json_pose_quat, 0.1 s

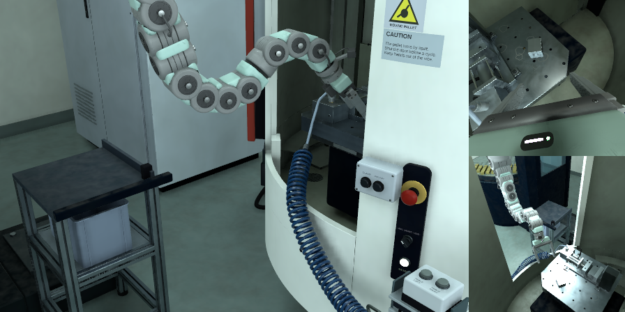R 692 -198 1064, 56 -26 -79, -42 -91 0, 109. Base. Camera -555 -1211 1644, 55 72 -42, 79 -61 -2
{"arm": {"position": [0.692, -0.198, 1.064], "rotation": [0.072, 0.923, -0.204, 0.317], "gripper": 0.109}, "base": [0.000, 0.000, 0.000]}

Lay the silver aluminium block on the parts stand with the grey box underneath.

{"arm": {"position": [0.738, -0.210, 1.059], "rotation": [0.078, 0.917, -0.223, 0.323], "gripper": 0.086}}
